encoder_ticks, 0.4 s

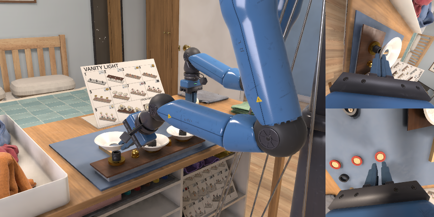R joints 13 10 96 0 -106 -1, 485 -309 907, 0 0 -100, 21 98 0, 14. L joints -7 -29 122 -2 -47 -87, 412 184 916, 71 -5 -70, 70 -6 72, 5. Torso joints 758. Base. Camera -226 811 1319, 58 -75 -31, -79 -61 0
2195,2164,3141,2047,838,2037,14,1973,1713,3438,2023,1513,1056,5,758,0,0,2048

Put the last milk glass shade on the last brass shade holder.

2196,2164,3140,2047,838,2037,14,1970,1697,3400,2017,1568,1064,0,758,0,0,2048
